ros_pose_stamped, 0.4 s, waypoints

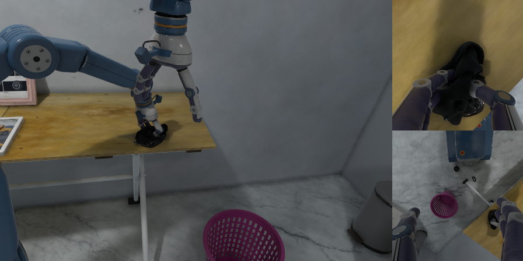R 495 -159 1066, 0 0 -100, 0 100 0, 126, tips 0 -75 146, 12 74 147, -12 74 147. L 744 84 767, 28 -2 -96, -8 -100 0, 3, tips 0 15 142, 12 -6 146, -12 -4 142. Camera 89 -451 1316, 75 40 -53, 52 -85 10
right_pose: {position: {x: 0.4951, y: -0.1595, z: 1.0660}, orientation: {x: -0.002, y: -1.000, z: 0.000, w: 0.001}}
right_gripper: {position: 0.1261}
right_thumb: {thumb_x: 0.0000, thumb_y: -0.0749, thumb_z: 0.1456}
right_index: {index_x: 0.0115, index_y: 0.0736, index_z: 0.1467}
right_middle: {middle_x: -0.0115, middle_y: 0.0736, middle_z: 0.1467}
left_pose: {position: {x: 0.7441, y: 0.0841, z: 0.7668}, orientation: {x: 0.989, y: -0.041, z: 0.140, w: 0.006}}
left_gripper: {position: 0.0033}
left_thumb: {thumb_x: 0.0000, thumb_y: 0.0153, thumb_z: 0.1423}
left_index: {index_x: 0.0115, index_y: -0.0057, index_z: 0.1457}
left_middle: {middle_x: -0.0115, middle_y: -0.0045, middle_z: 0.1425}

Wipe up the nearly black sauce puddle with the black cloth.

right_pose: {position: {x: 0.4955, y: -0.1592, z: 1.0653}, orientation: {x: -0.001, y: -1.000, z: 0.000, w: 0.000}}
left_pose: {position: {x: 0.7448, y: 0.0853, z: 0.7629}, orientation: {x: 0.989, y: -0.040, z: 0.140, w: 0.006}}
left_gripper: {position: 0.0000}
left_thumb: {thumb_x: 0.0000, thumb_y: -0.0115, thumb_z: 0.1274}
left_index: {index_x: 0.0115, index_y: 0.0204, index_z: 0.1305}
left_middle: {middle_x: -0.0115, middle_y: 0.0110, middle_z: 0.1339}
